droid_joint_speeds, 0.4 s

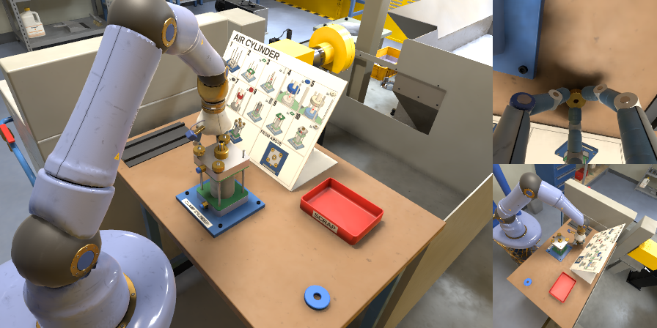R joints -16 39 9 93 -7 49 -42, 527 190 24, -1 0 -100, 35 94 0, 19, tips 0 -16 144, 16 9 145, -16 9 145. Torso joints 514. Base. Camera 1 -407 646, 57 52 -64, 69 -72 3

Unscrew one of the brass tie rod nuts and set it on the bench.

[0.00, 0.04, 0.00, 0.00, -0.01, -0.04, 0.00, 0.97, 0.000, 0.000, 0.000, 0.000, 0.001, 0.003, -0.003, 0.002, 0.003, 0.000, 0.000, 0.000, 0.000]
